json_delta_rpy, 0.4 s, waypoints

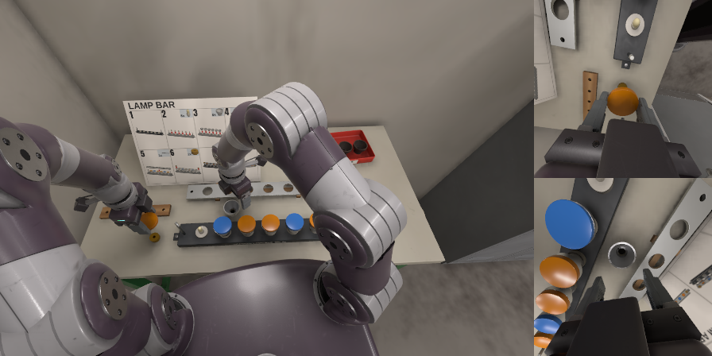R 393 8 83, 1 -1 -100, 87 49 1, 70. L 334 265 135, -1 0 -100, -99 14 1, 52. Base. Camera 12 -12 739, 55 -11 -83, -19 -98 0

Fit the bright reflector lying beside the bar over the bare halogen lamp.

{"right": {"position": {"x": -11.4, "y": 36.7, "z": -0.5}, "rotation": {"roll": 0.6, "pitch": 0.6, "yaw": 2.2}}, "left": {"position": {"x": 0.2, "y": 0.3, "z": -0.1}, "rotation": {"roll": -0.1, "pitch": 0.0, "yaw": 0.0}, "grip": 0.45}, "base": {"forward": 0.1, "left": 0.0, "turn_left": 0.0}}
